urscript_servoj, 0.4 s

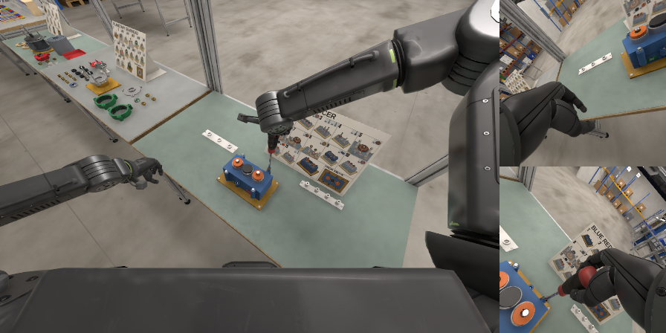R joints 118 19 -127 113 70 -72 122, 506 -76 1147, 0 0 -100, 91 -42 0, 26, tips 13 20 104, 21 59 105, 5 58 105, -9 35 47, -18 35 43. L joints 35 87 -61 127 42 -42 50, 421 326 1041, 0 0 -100, -99 17 0, 10, tips 13 -24 105, 13 -56 106, 5 -37 62, -9 -34 55, -18 -33 50. Torso joints 892. Base. Head 0 56. Camera 125 4 1550, 56 0 -83, 0 -100 0
servoj([2.0649, 0.3344, -2.2171, 1.9801, 1.2171, -1.2555, 2.1355]) # right
rq_move(174) # right
set_thumb([0.013, 0.020, 0.104]) # right
set_index([0.021, 0.059, 0.105]) # right
set_middle([0.005, 0.058, 0.105]) # right
set_ring([-0.009, 0.035, 0.047]) # right
set_little([-0.018, 0.035, 0.043]) # right
servoj([0.6062, 1.5131, -1.0692, 2.2144, 0.7337, -0.7398, 0.8661]) # left
rq_move(224) # left
set_thumb([0.013, -0.024, 0.105]) # left
set_index([0.013, -0.056, 0.106]) # left
set_middle([0.005, -0.037, 0.062]) # left
set_ring([-0.009, -0.034, 0.055]) # left
set_little([-0.018, -0.033, 0.050]) # left
set_torso([0.892])
set_base([0.000, 0.000, 0.0000])
set_head([0.0005, 0.9762])

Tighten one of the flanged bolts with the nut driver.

servoj([2.0705, 0.3150, -2.2175, 1.9674, 1.2479, -1.2758, 2.1597]) # right
rq_move(220) # right
set_thumb([0.016, 0.045, 0.096]) # right
set_index([0.019, 0.045, 0.101]) # right
set_middle([0.005, 0.047, 0.100]) # right
set_little([-0.018, 0.034, 0.044]) # right
servoj([0.6065, 1.5147, -1.0689, 2.2143, 0.7359, -0.7379, 0.8649]) # left
rq_move(225) # left
set_thumb([0.013, -0.023, 0.105]) # left
set_index([0.013, -0.055, 0.106]) # left
set_middle([0.005, -0.036, 0.062]) # left
set_base([0.000, 0.000, 0.0003])
set_head([-0.0022, 0.9756])
